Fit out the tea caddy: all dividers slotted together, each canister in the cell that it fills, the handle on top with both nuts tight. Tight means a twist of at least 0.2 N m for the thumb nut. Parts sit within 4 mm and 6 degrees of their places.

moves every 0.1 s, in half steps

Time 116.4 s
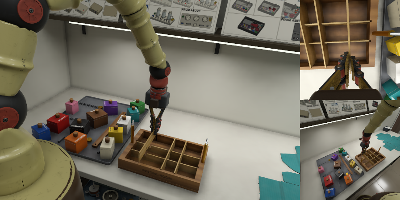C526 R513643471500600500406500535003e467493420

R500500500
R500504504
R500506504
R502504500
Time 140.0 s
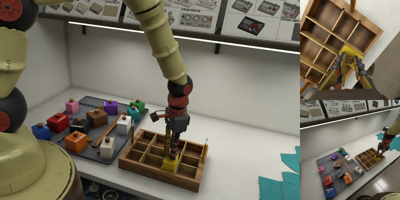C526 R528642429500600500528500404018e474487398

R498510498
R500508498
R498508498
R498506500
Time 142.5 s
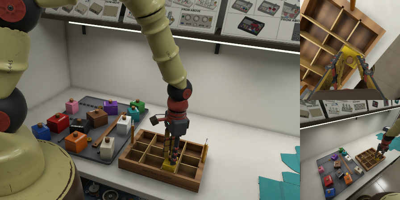C526 R528645429500600500528500404034e476489399

R498474500502500500500
R496454504
R485446526
R466460550
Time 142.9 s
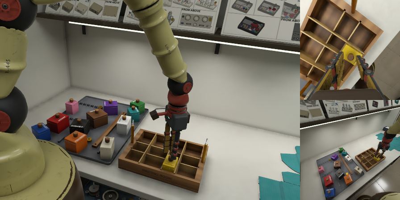C526 R527638431500600501528501404034e472485398

R457476574
R454488583
R452496585
R450496583
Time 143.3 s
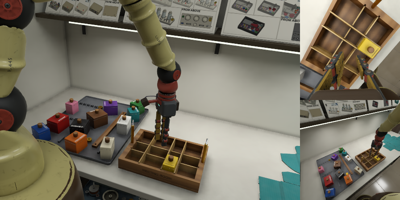C526 R519635447500600500528500404034e467484405

R450496581
R450496581
R450498581
R450496581
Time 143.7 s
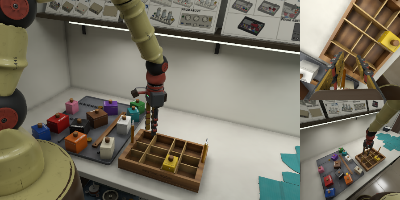C526 R509635464500600500528500404034e462486413

R448494581
R447496578
R441496576
R437496571
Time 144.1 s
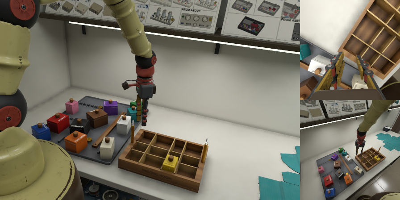C526 R498635480500600500528500404034e457488422

R434496567
R434496565
R434496565
R438502563
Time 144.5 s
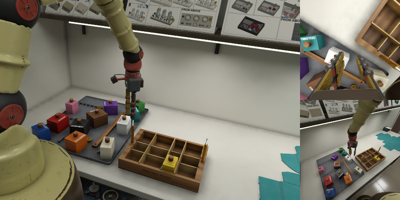C526 R485635494501600500528500404034e451490429

R450524551
R466546536
R482554516
R494542503
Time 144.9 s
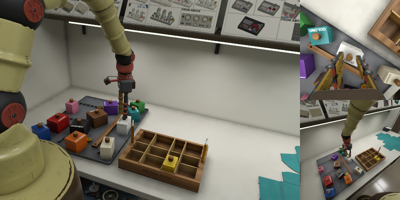C526 R477643503500600500528500404034e448496437

R501520494
hold
hold
hold
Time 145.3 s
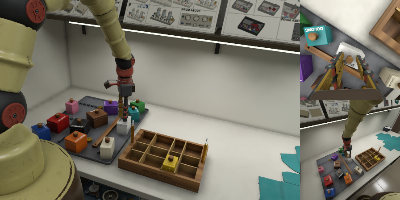C526 R477646502500600501528501404034e449498437

hold
hold
hold
R500496496
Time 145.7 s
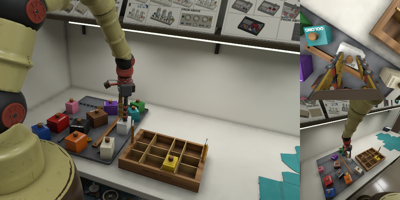C526 R477646502500600501528501404034e449498437

hold
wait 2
R500496498500500500466
hold
hold
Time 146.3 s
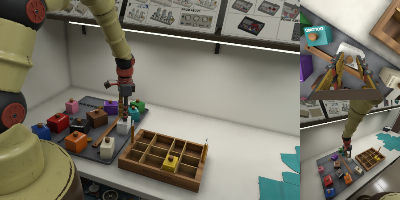C526 R477646503500600500528500404030e449498437

R500498496
hold
hold
hold
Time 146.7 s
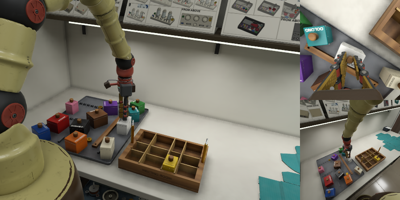C526 R477646502500600500528500404018e449498437

hold
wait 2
R498472496
R498446496
R500414500
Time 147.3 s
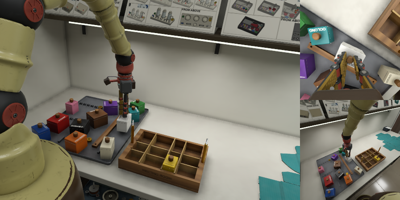C526 R477640502500600501528501404018e448495435

R500402496500498500500
R511400491500492500500
R522416480500484500500
R534448468500474500500
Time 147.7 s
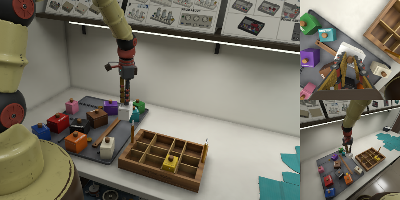C526 R479623500500600501535501406018e446485427

R541478456500466500500
R546494451498460500500
R546494453498460500500
R546492453500460498500
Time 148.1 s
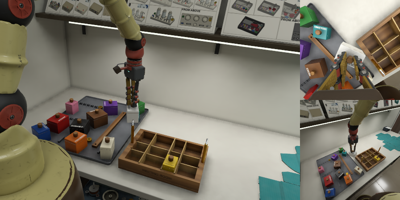C526 R489621491500600501558501419018e449483422

R544494451500460498500
R544496449500460498500
R546496451500460500500
R546496449500460500500
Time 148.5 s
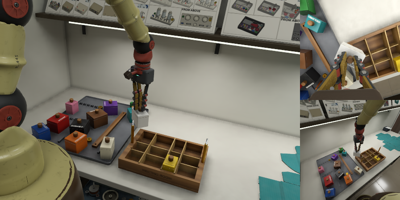C526 R498621482500600501579501438018e453481417

R544496449498460500500
R541496444498462498500
R537496442498462498500
R535496440500460498500
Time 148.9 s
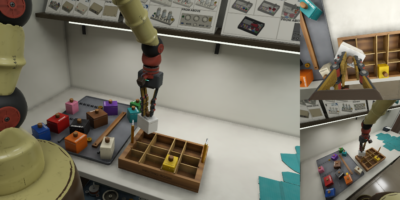C526 R506621471500600501592500462018e456480412

R533496441500460500500
R531498441500460500500
R531498441500460500500
R531496441500460498500
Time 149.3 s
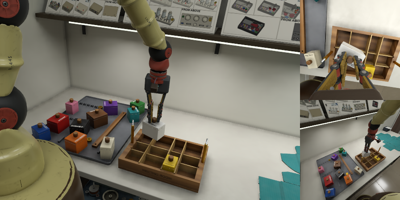C526 R512621460499600501599501489018e458479406

R529502441498462498500
R526520447498466498500
R523538456498470500500
R513546473
